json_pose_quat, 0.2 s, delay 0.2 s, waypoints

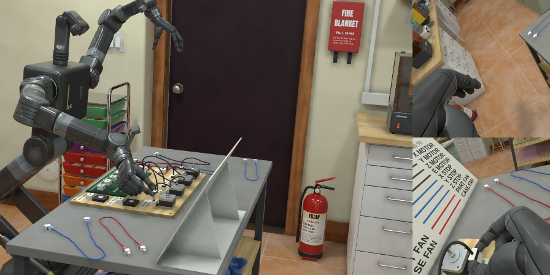R 647 -600 915, 84 -4 -55, -5 -100 0, 6, tips 15 31 124, 16 59 125, 7 45 63, -11 43 56, -22 42 51. L 405 266 1262, 0 0 -100, -100 0 0, 96, tips 15 12 123, 21 -106 124, 4 -106 125, -13 -107 122, -28 -104 102. Base. Camera 1148 -2098 1498, -22 94 -25, 97 24 5
{"right": {"position": [0.647, -0.600, 0.915], "rotation": [0.013, 0.879, -0.020, 0.476], "gripper": 0.006, "thumb": [0.015, 0.031, 0.124], "index": [0.016, 0.059, 0.125], "middle": [0.007, 0.045, 0.063], "ring": [-0.011, 0.043, 0.056], "little": [-0.022, 0.042, 0.051]}, "left": {"position": [0.405, 0.266, 1.262], "rotation": [0.000, 0.707, -0.707, 0.001], "gripper": 0.096, "thumb": [0.015, 0.012, 0.123], "index": [0.021, -0.106, 0.124], "middle": [0.004, -0.106, 0.125], "ring": [-0.013, -0.107, 0.122], "little": [-0.028, -0.104, 0.102]}, "base": [0.000, 0.000, 0.000]}

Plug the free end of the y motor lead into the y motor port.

{"right": {"position": [0.647, -0.600, 0.911], "gripper": 0.000, "thumb": [0.017, 0.050, 0.118], "index": [0.019, 0.041, 0.119], "little": [-0.021, 0.042, 0.051]}, "left": {"position": [0.406, 0.266, 1.262], "rotation": [0.001, 0.708, -0.707, 0.000]}}
